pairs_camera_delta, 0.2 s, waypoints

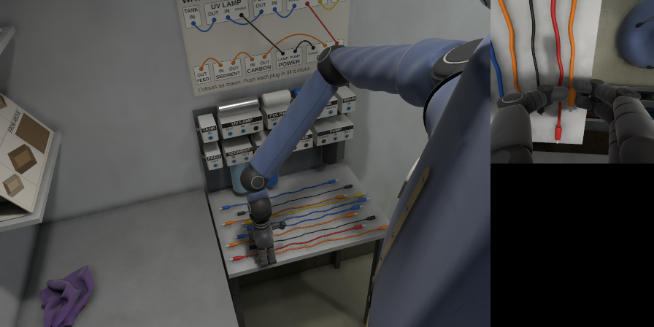R 71 341 1458, 9 78 62, 23 59 -78, 6, tips 0 -17 157, 15 10 160, -15 14 160. Base. Camera 1883, -9 -79 -61

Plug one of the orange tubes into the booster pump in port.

position x=-1 y=-8 z=-5 rotation rx=-0.2 ry=+0.1 rz=+0.0 grip=-6 thumb thumb_x=+0 thumb_y=+2 thumb_z=+0 index index_x=+0 index_y=-3 index_z=-2 middle middle_x=+0 middle_y=-3 middle_z=-1 | base forward=+0 left=+0 turn_left=+0.0
